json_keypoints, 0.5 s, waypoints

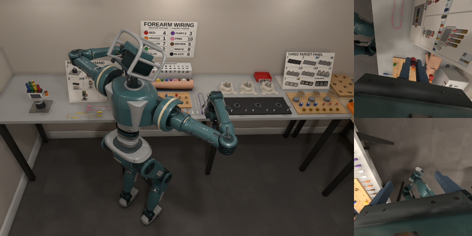R 290 -343 1023, 0 0 -100, -71 -70 0, 110. L 319 353 1022, 0 0 -100, 79 62 0, 16. Base. Camera -728 -755 2120, 60 38 -71, 59 -81 6
{"right": {"points": [290.0, -343.2, 1142.5, 336.3, -297.7, 1022.5, 243.7, -388.9, 1022.6]}, "left": {"points": [319.0, 353.2, 1141.7, 333.4, 363.9, 1021.7, 305.3, 341.9, 1021.7]}, "base": [0.0, 0.0, 0.000]}

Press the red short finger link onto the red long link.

{"right": {"points": [290.2, -343.2, 1142.5, 336.5, -297.8, 1022.5, 243.9, -389.0, 1022.6]}, "left": {"points": [197.2, 494.0, 1184.3, 204.8, 500.2, 1064.3, 189.1, 487.9, 1064.3]}, "base": [-0.2, 0.1, 0.000]}
